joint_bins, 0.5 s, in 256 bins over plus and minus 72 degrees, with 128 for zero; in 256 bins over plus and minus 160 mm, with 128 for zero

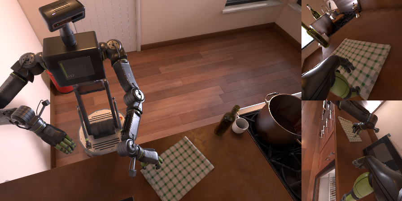R joints 70 47 -54 114 77 -78 4, 470 -131 1082, 7 -5 -100, 57 82 0, 96, tips 15 -12 123, 21 106 124, 4 106 125, -13 107 122, -28 104 102. L joints 71 10 -50 43 12 -100 99, 676 253 981, 12 -1 -99, -18 -98 -2, 47, tips 15 -16 124, 24 -78 125, 6 -78 125, -10 -40 66, -21 -39 60. Torso joints 470. Camera 929 140 1946, -55 20 -81, 30 95 3

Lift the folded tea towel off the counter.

128 128 128 128 128 128 128 255 128 128 128 128 128 128 128 128 128 128 128 128 128 128 128 127 128 128 126 127 131 128 124 128 128 128 128 128 128 128 128 128 128 128 128 128 128 128 128
